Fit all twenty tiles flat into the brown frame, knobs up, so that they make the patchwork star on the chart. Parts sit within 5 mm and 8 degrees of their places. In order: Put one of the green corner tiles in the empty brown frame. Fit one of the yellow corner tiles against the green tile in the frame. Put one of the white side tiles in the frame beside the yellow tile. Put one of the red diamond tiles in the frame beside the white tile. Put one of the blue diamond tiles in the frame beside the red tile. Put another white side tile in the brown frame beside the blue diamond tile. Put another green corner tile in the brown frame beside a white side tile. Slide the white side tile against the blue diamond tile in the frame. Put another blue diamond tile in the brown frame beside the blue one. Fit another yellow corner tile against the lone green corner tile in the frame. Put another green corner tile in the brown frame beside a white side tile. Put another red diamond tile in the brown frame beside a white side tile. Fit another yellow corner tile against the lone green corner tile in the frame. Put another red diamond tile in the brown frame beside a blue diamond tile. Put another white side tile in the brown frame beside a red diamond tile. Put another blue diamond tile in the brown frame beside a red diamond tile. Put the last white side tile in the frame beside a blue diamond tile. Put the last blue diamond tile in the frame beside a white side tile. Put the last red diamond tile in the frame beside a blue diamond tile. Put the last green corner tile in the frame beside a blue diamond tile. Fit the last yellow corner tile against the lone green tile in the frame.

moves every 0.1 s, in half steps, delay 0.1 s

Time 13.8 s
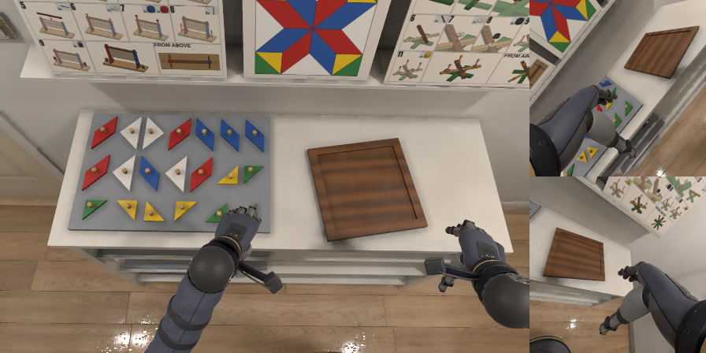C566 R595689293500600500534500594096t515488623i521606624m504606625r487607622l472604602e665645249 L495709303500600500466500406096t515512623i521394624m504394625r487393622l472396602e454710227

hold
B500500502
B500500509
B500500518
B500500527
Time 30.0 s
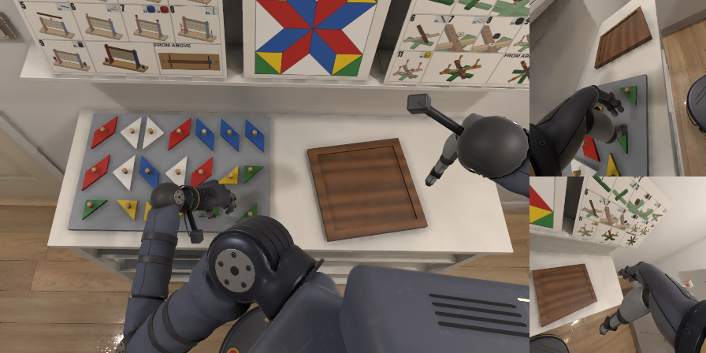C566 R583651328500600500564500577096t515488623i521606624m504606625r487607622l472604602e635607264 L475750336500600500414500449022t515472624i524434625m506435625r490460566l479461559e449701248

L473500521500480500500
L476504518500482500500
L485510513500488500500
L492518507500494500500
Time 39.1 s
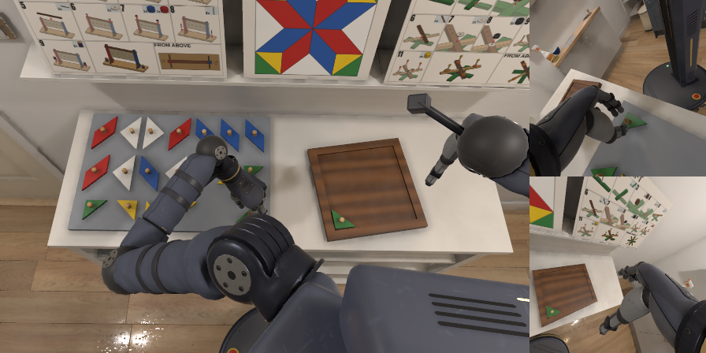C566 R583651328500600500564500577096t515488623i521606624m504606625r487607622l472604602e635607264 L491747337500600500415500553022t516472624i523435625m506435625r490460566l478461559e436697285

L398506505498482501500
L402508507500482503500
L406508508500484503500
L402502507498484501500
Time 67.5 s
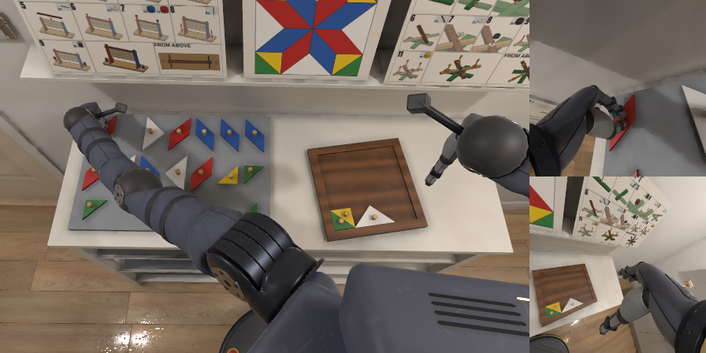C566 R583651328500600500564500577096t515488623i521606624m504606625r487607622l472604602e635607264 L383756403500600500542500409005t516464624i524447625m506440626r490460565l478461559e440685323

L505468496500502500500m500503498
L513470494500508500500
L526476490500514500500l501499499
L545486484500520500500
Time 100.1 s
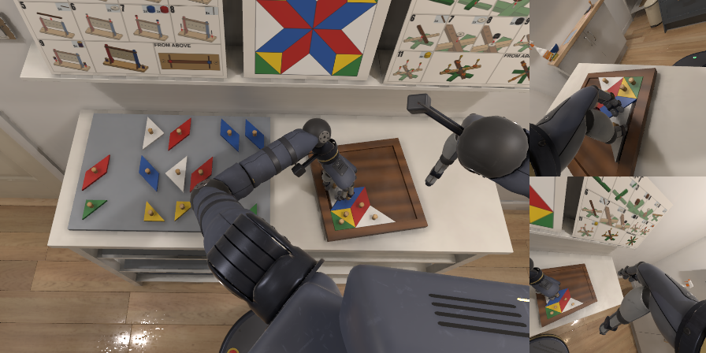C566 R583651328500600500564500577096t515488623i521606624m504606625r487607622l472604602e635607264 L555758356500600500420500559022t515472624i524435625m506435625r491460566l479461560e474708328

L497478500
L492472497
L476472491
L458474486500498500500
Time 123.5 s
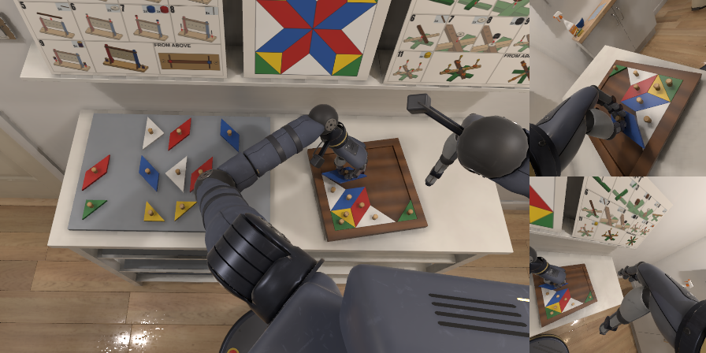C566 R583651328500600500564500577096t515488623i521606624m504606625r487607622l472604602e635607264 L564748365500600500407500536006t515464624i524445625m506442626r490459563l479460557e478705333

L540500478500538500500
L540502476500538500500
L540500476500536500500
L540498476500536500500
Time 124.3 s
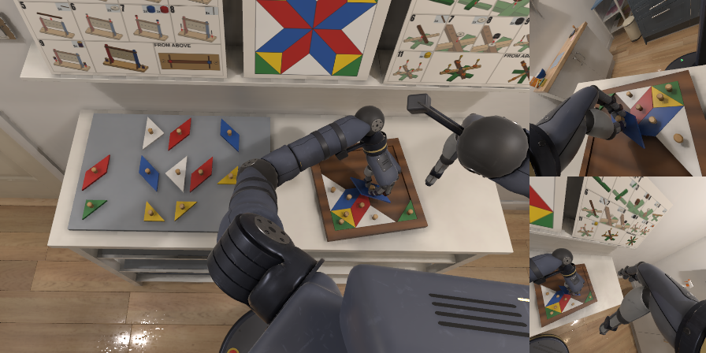C566 R583651328500600500564500577096t515488623i521606624m504606625r487607622l472604602e635607264 L581748354500600500442500581006t515464624i524445625m506442626r490459563l479460557e502703339

L535498482500530500500
L526500485500524500500
L519502488500518500500
L512506492500512500500
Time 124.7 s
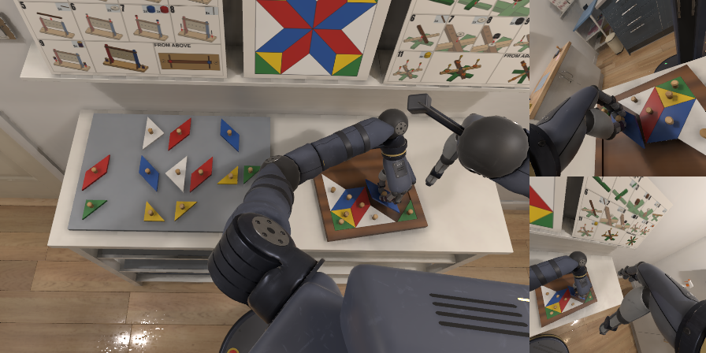C566 R584651328500600500564500577096t515488623i521606624m504606625r487607622l472604602e635607264 L588749350500600500462500592006t515464624i524445625m506442626r490459563l479460557e513700340

L507512496500506500500
L504518499
L503520500
L500518500
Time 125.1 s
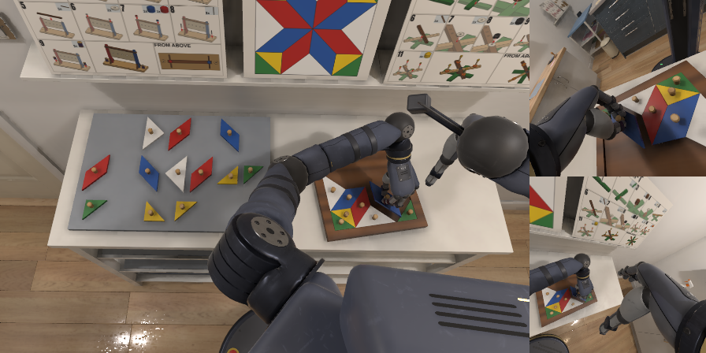C566 R583651328500600500564500577096t515488623i521606624m504606625r487607622l472604602e635607264 L591751349500600500468500595006t515464624i524445625m506442626r490459563l479460557e517700339

L500514500
L500508500
L500504500
hold
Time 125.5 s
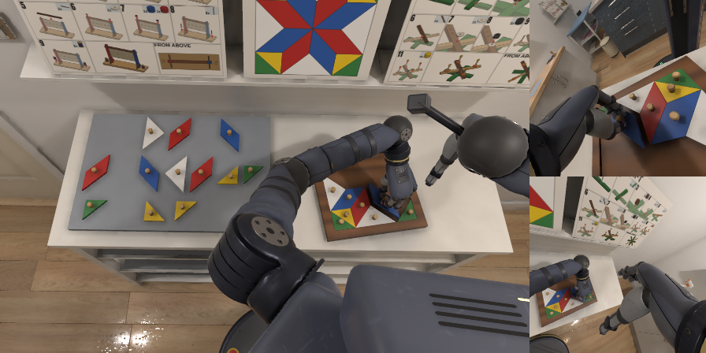C566 R583651328500600500564500577096t515488623i521606624m504606625r487607622l472604602e635607264 L591754349500600500467500595006t515464624i524445625m506442626r490459563l479460557e517700338

L499500498
hold
hold
hold
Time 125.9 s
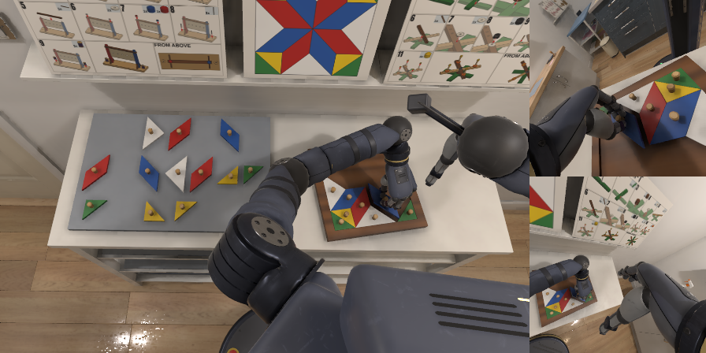C566 R583651328500600500564500577096t515488623i521606624m504606625r487607622l472604602e635607264 L591755349500600500467500595006t515464624i524445625m506442626r490459563l479460557e517700338

L497502503500504500500
L493506504
L496506501500504500500
L498506501
L501508502500500500500
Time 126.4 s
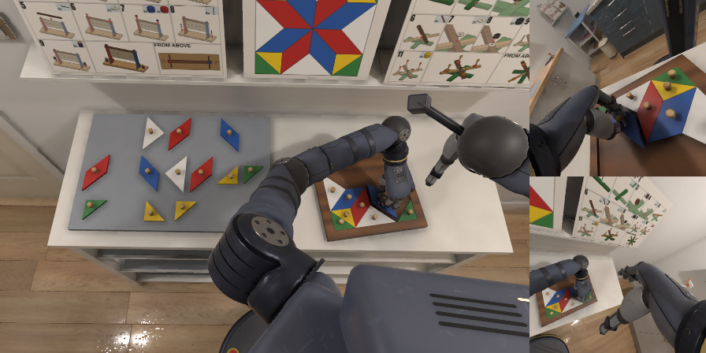C566 R584651328500600500564500577096t515488623i521606624m504606625r487607622l472604602e635607264 L590756350500600500470500595006t515464624i524445625m506442626r490459563l479460557e517700338

L500510500
L498506494
L495504488500498500500
L494502487
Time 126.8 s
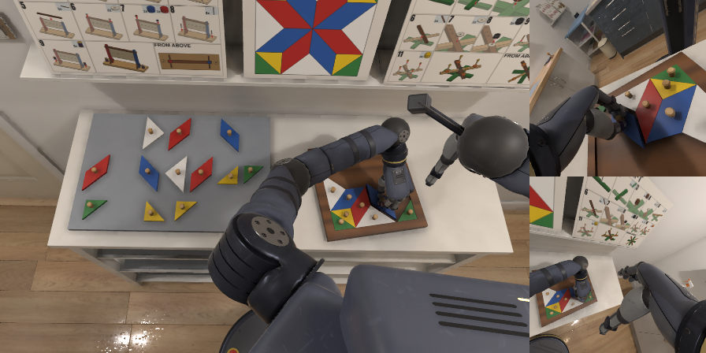C566 R584651328500600500564500577096t515488623i521606624m504606625r487607622l472604602e635607264 L590757349500600500470500595006t515464624i524445625m506442626r490459563l479460557e518700338

L495500488
L496498493
L499500496t500497500
L500502497t500499500m500501500
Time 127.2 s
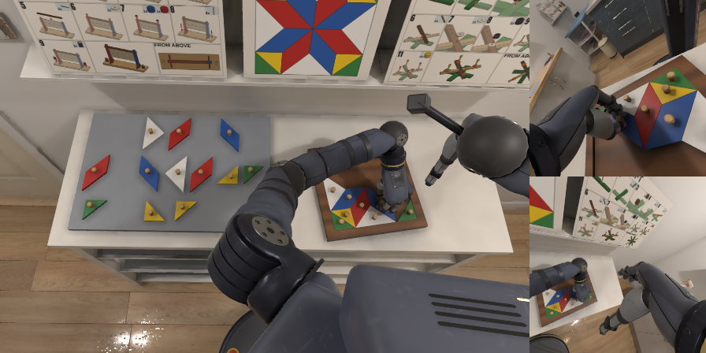C566 R583651328500600500564500577096t515488623i521606624m504606625r487607622l472604602e635607264 L588757347500600500469500595006t515465624i524445625m506442626r490459563l479460557e515702337

L500502500t500500499i500499500m500499500
Lt500501499i500497500m500497500
Lt500503499i500496500m500496500
Lt500504500i500495500m500495500
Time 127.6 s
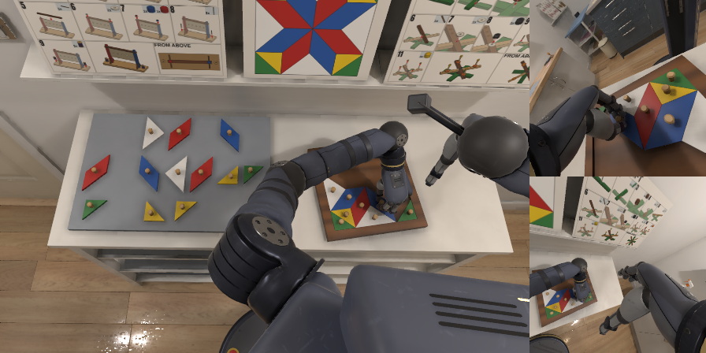C566 R584651328500600500564500577096t515488623i521606624m504606625r487607622l472604602e635607264 L589758347500600500469500595008t515466624i524444625m506441626r490459563l479460557e516702337

Lt500505500i500492500m500494500r500500502l500500501
Lm500496500l500500502
Lr500500502l500501502
Li500498501r500500502
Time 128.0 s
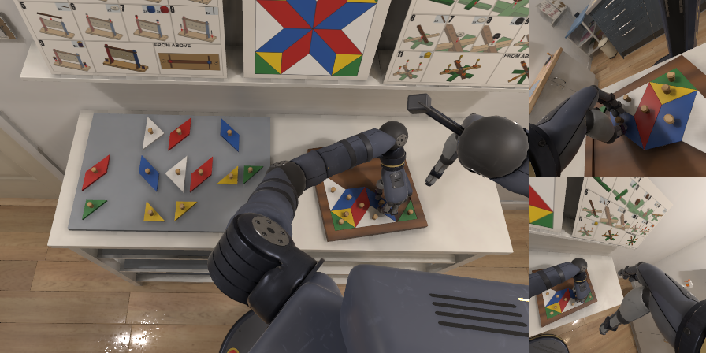C566 R583651328500600500564500577096t515488623i521606624m504606625r487607622l472604602e635607264 L589758347500600500469500595021t515471624i524437625m506435626r490459564l478460558e516702337

L500494500
L500486500l501500501
L497476500500498500500
L489472499
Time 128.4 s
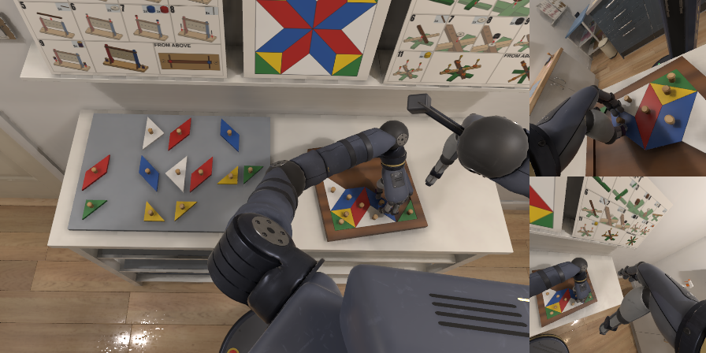C566 R583651328500600500564500577096t515488623i521606624m504606625r487607622l472604602e635607264 L589756347500600500469500595022t515472624i524434626m506435626r490459566l479461559e515702337

L473474497500496500500r500501500
L456476496500492500500
L432478496500490500500
L414480496500488500500
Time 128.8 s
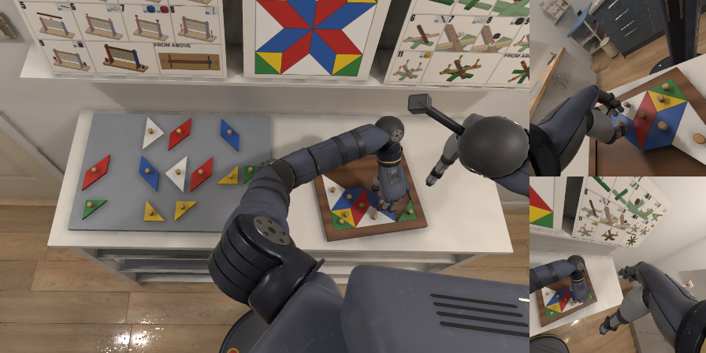C566 R584651328500600500564500577096t515488623i521606624m504606625r487607622l472604602e635607264 L583751347500600500465500594023t515472624i524434626m506434626r490460566l479461560e507702338

L400488492498484501500
L394498489497482500500
L393502490500484500500
L394500492500484500500
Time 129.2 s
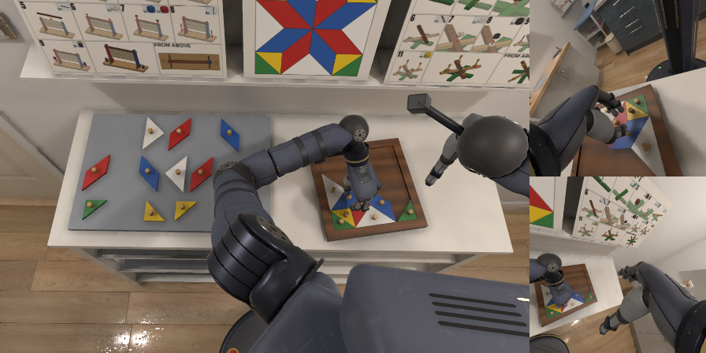C566 R583651328500600500564500577096t515488623i521606624m504606625r487607622l472604602e635607264 L562748345500600500455500589023t515472624i524434626m506434626r490460566l479461560e483703336

L398498494498484501500
L400496495498484501500
L400498495498482501500e400454465
L397502492500482500500
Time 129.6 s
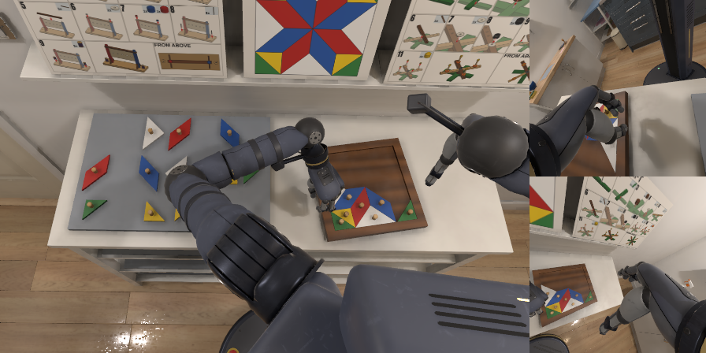C566 R583651328500600500564500577096t515488623i521606624m504606625r487607622l472604602e635607264 L539747344500600500444500583023t515472624i524434626m506434626r490460566l479461560e459696330

L396506491500484500500
L393508490498484501500
L396506491498484501500e429448443
L397502492500484500500e444478421
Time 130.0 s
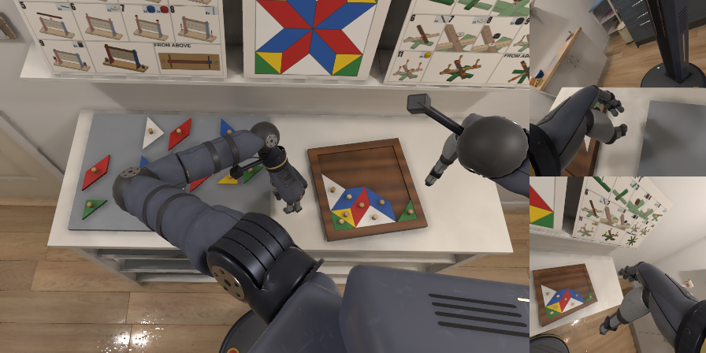C566 R583651328500600500564500577096t515488623i521606624m504606625r487607622l472604602e635607264 L515748342500600500433500574023t515472624i524434626m506434626r490460566l479461560e438682322

L394500492498484501500e452486412
L391502492500482503500
L393504490500482503500
L396504491498484501500e486516411
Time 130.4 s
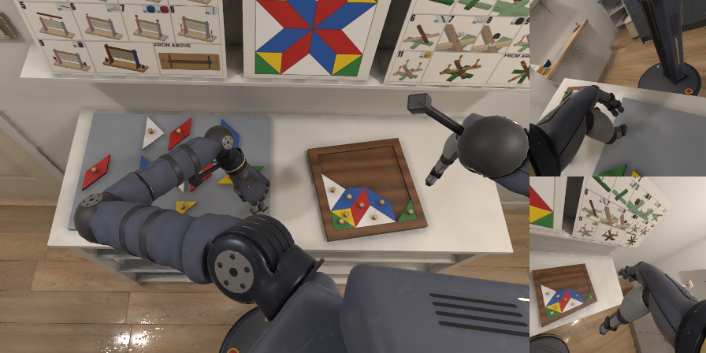C566 R583651328500600500564500577096t515488623i521606624m504606625r487607622l472604602e635607264 L492748341501600501424500565023t515472624i524434626m506434626r490460566l479461560e427677303

L393502493498484501500e504542408
L388502494500484503500e515546417
L391502495498482501500e511524443
L396504493497482503500
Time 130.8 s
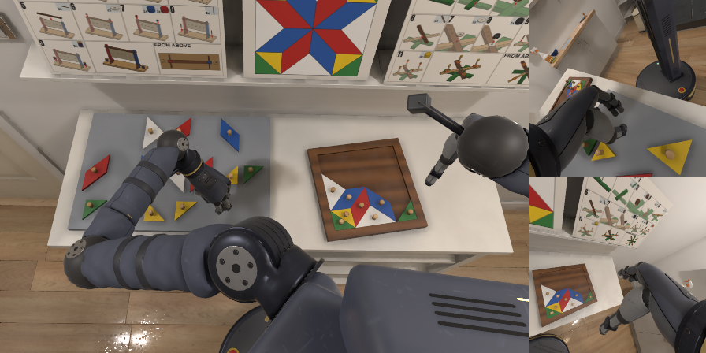C566 R583651328500600500564500577096t515488623i521606624m504606625r487607622l472604602e635607264 L468748340501600501416500555023t515472624i524434626m506434626r490460566l479461560e426683284

L394504492497484503500
L392506489498484501500
L399510488498484501500
L410514489498486501500
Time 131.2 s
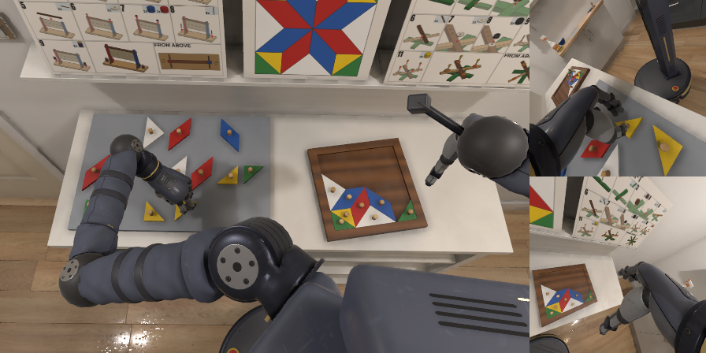C566 R583651328500600500564500577096t515488623i521606624m504606625r487607622l472604602e635607264 L444748339501600500410500543023t515472624i524434626m506434626r490460566l479461560e425681278

L433516490498490501500
L455514494500492503500
L475510498
L487506501500498500500
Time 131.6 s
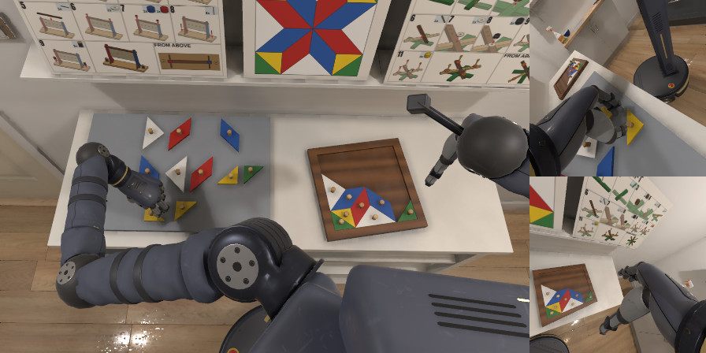C566 R583651328500600500564500577096t515488623i521606624m504606625r487607622l472604602e635607264 L428751337500600500406500535023t515472624i524434626m506434626r490460566l479461560e425680278

L494504500
L499502498
L502500499
hold
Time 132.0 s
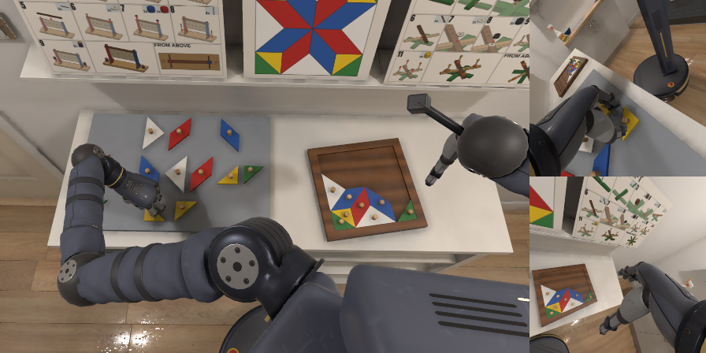C566 R583651328500600500564500577096t515488623i521606624m504606625r487607622l472604602e635607264 L426752337500600500406500534023t515472624i524434626m506434626r490460566l479461560e425681279

L502500499
hold
hold
L499510496
L499522496t500497501i500505500m500505500
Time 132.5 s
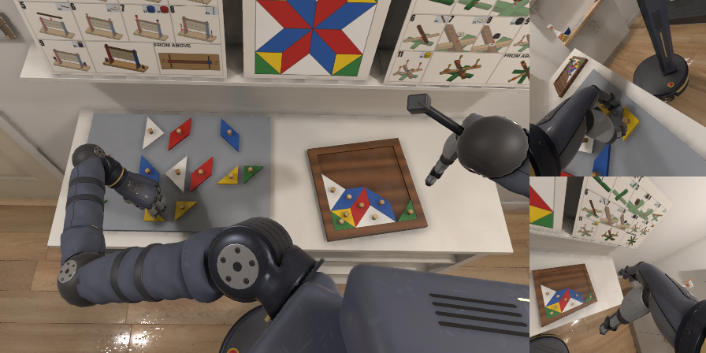C566 R583651328500600500564500577096t515488623i521606624m504606625r487607622l472604602e635607264 L427752337500600500406500534023t515472624i524434626m506434626r490460566l479461560e425681278

L502524496t500496501i500506500m500506500
L502520499t500495500i500507499m500506499
Lt500494500i500507500m500506500
L502502499t500494500i500506500m500506500
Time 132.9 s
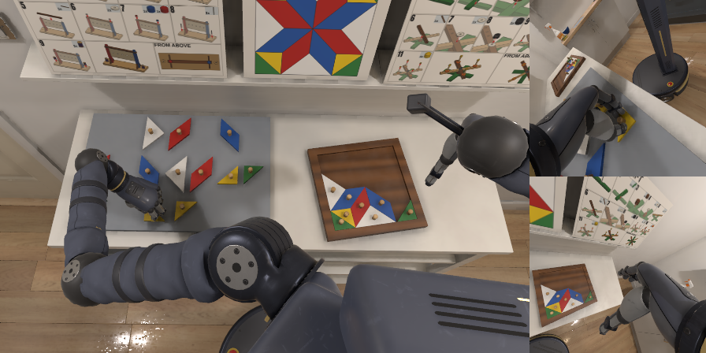C566 R583651328500600500564500577096t515488623i521606624m504606625r487607622l472604602e635607264 L427756336500600500406500534015t515469625i524439626m506439626r490460566l479461560e426683279

Lt500495500i500505500m500505500
Lt500497499i500502499m500502499
L500498500t500496498m500502498r500499499l500500499
L501490502r500499498l500500498
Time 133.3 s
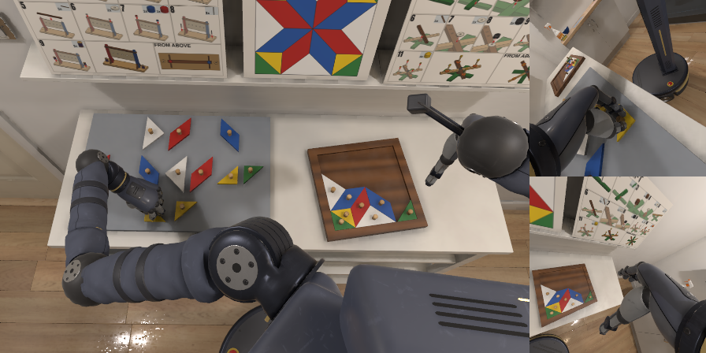C566 R583651328500600500564500577096t515488623i521606624m504606625r487607622l472604602e635607264 L427757336500600500406500534006t515466625i524446626m507443626r490460566l479461560e426683279

L501482502r500500497
L502472499r500500498l500500498
L506466500
L520468501500504500500
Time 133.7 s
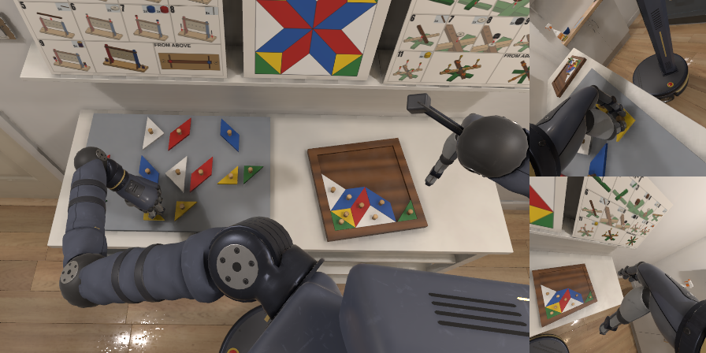C566 R583651328500600500564500577096t515488623i521606624m504606625r487607622l472604602e635607264 L427753336500600500406500534006t515465624i524445625m507443626r490460563l479461557e425681278

L537474500500510500500
L559484501500514500500
L581492504500518500500e500500503
L597496505500522500500
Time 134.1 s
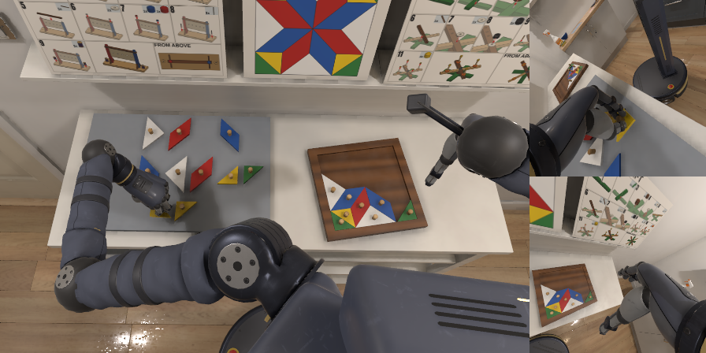C566 R583651328500600500564500577096t515488623i521606624m504606625r487607622l472604602e635607264 L435748337500600500409500541006t515465624i524445625m507443626r490460563l479461557e425680276

L606500505500524500500
L607502507499524498500
L604502507499524498500
L607502507502524499500
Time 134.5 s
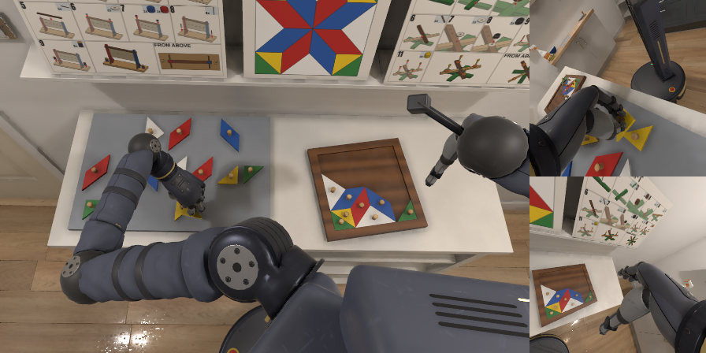C566 R583651328500600500564500577096t515488623i521606624m504606625r487607622l472604602e635607264 L458748338499600500417500556006t515465624i524445625m507443626r490460563l479461557e426682281

L609502505502524499500
L605502504499524498500
L600502502499524498500
L603500505500524497500
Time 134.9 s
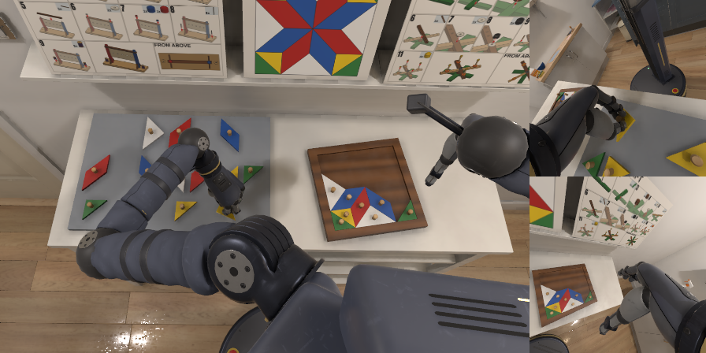C566 R583651328500600500564500577096t515488623i521606624m504606625r487607622l472604602e635607264 L482748339499600500429500571006t515465624i524445625m507443626r490460563l479461557e429686293

L607498510500524497500
L608500511500524500500
L609502508500524500500
L612502506500524497500
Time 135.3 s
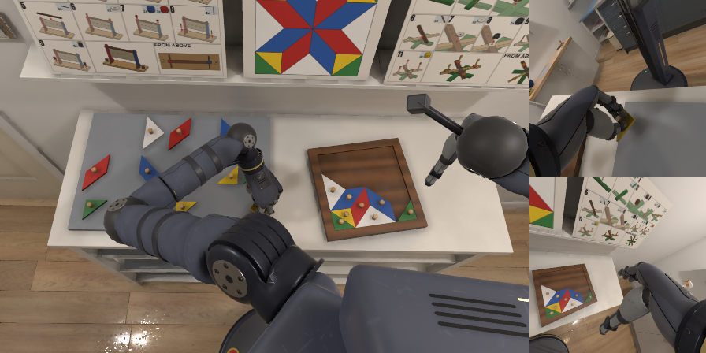C566 R583651328500600500564500577096t515488623i521606624m504606625r487607622l472604602e635607264 L505749340499600500444500583006t515465624i524445625m507443626r490460563l479461557e438691311

L612500503500524497500
L609498503500524497500
L606500505499524498500
L604502507500526500500
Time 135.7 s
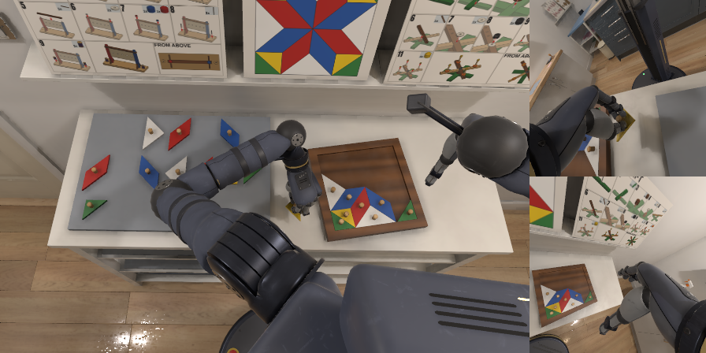C566 R583651328500600500564500577096t515488623i521606624m504606625r487607622l472604602e635607264 L530749341500600500461500592006t515465624i524445625m507443626r490460563l479461557e458701325

L604500507502526499500e605510549
L605494504502524499500e599490554
L606490502500524500500e605486546
L607492504499524498500e612482540
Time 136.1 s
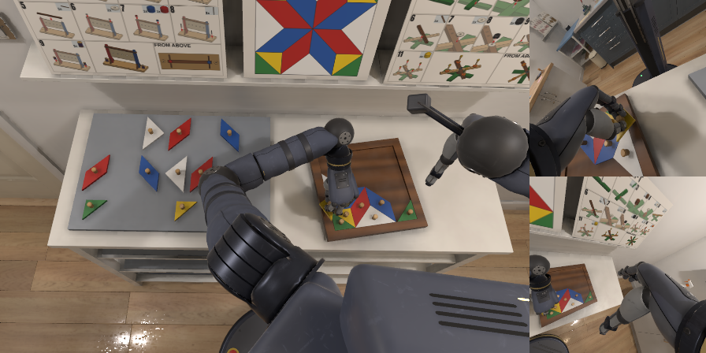C566 R584651328500600500564500577096t515488623i521606624m504606625r487607622l472604602e635607264 L553749343499600500480500598006t515465624i524445625m507443626r490460563l479461557e482703335

L607498507500524497500e617480527
L607500510502524499500
L606500508502524499500
L600498508502522499500
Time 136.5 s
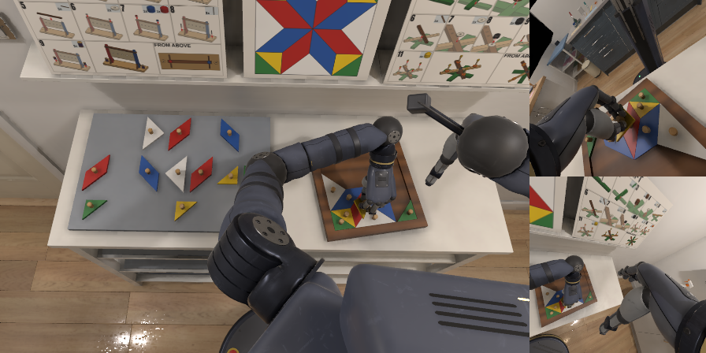C566 R583651328500600500564500577096t515488623i521606624m504606625r487607622l472604602e635607264 L577748344500600500499500600006t515465624i524445625m507443626r490460563l479461557e509699341

L587498508502520499500e611454496
L568500504502516499500e590452496
L548506503502512499500e569462490
L530510503e549480489
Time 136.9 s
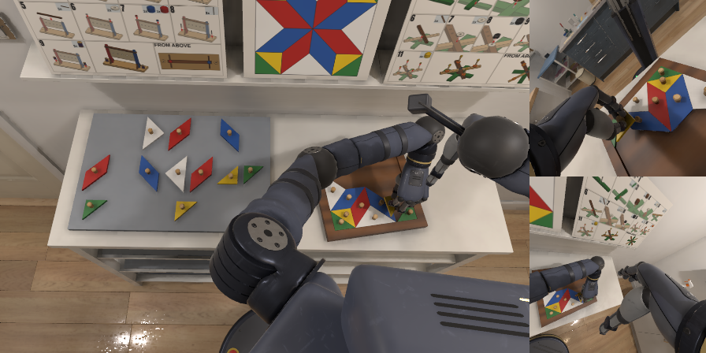C566 R584651328500600500564500577096t515488623i521606624m504606625r487607622l472604602e635607264 L596748346500600500514500599006t515465624i524445625m507443626r490460563l479461557e533690340

L515510502500502500500
L507516499500502500500
L502520499
L500518497
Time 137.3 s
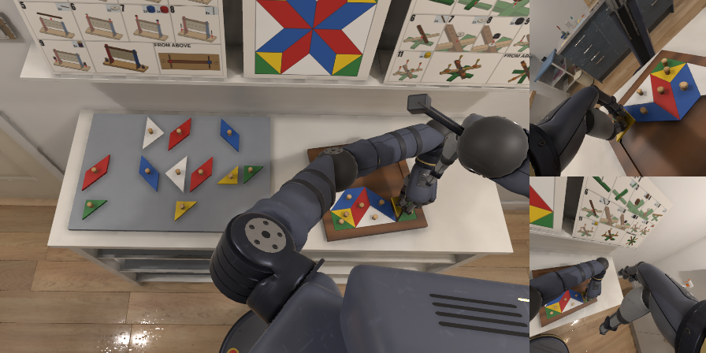C566 R583651328500600500564500577096t515488623i521606624m504606625r487607622l472604602e635607264 L601751346500600500518500598006t515465624i524445625m507443626r490460563l479461557e541686337

L500514500
L500508500
L500504500
hold
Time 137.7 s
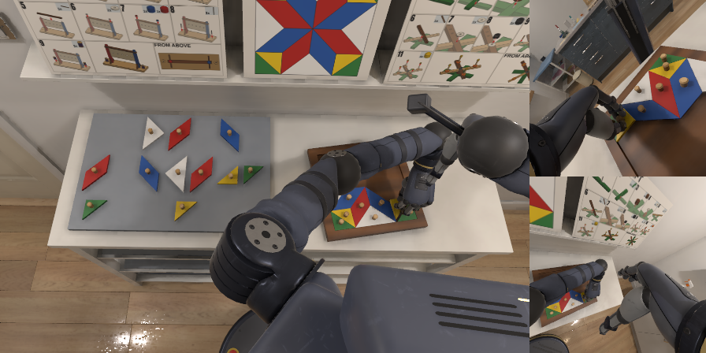C566 R584651328500600500564500577096t515488623i521606624m504606625r487607622l472604602e635607264 L601754346500600500518500598006t515465624i524445625m507443626r490460563l479461557e543687336

hold
hold
L506502500
L508506503500498500500
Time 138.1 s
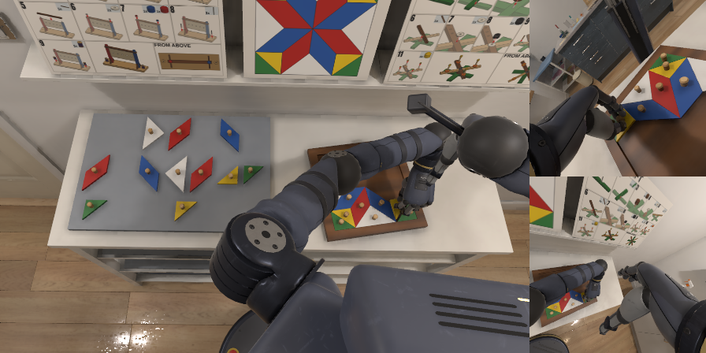C566 R583651328500600500564500577096t515488623i521606624m504606625r487607622l472604602e635607264 L601755346500600500518500598006t515465624i524445625m507443626r490460563l479461557e543687336

L507506502
L503508500
L500510500
L500508500
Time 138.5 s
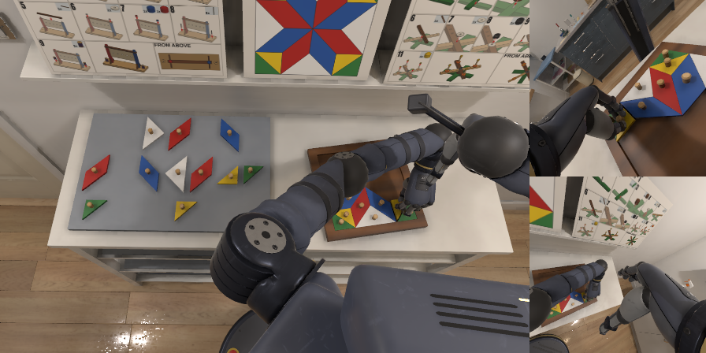C566 R584651328500600500564500577096t515488623i521606624m504606625r487607622l472604602e635607264 L602756346500600500517500599006t515465624i524445625m507443626r490460563l479461557e546685335

L503506497
L505504493
L506502492500502500500
L506500492
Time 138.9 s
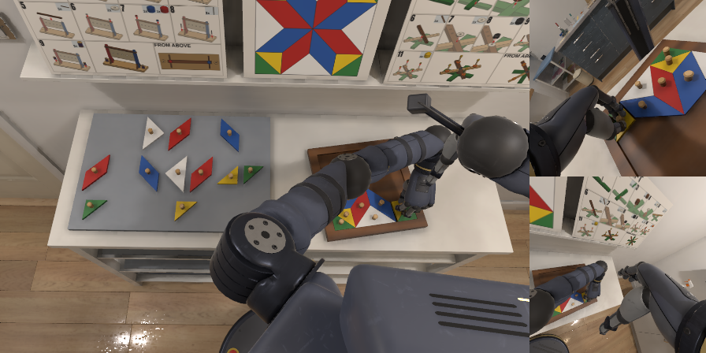C566 R584651328500600500564500577096t515488623i521606624m504606625r487607622l472604602e635607264 L603758345500600500517500599006t515465624i524445625m507443626r490460563l479461557e547685333

L505500496
Lt500497499r500500499
L498502501t500499500m500501500r500500499
Lt500501500i500499500m500499500r500500501
